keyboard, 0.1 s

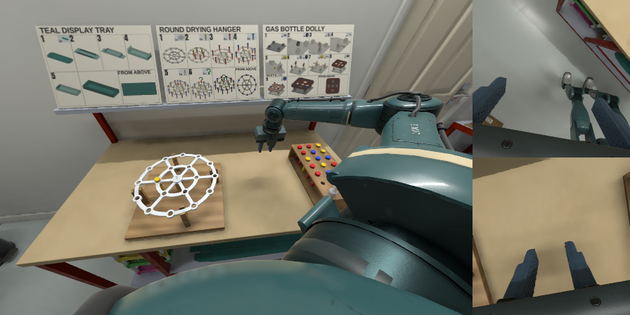R 127 431 540, -3 97 24, 99 0 12, 35. L -545 248 -27, 0 100 0, 79 0 61, 110. Base. Head -37 42. Camera 1410, 0 67 75, 100 0 0

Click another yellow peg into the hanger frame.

R> d24 w7
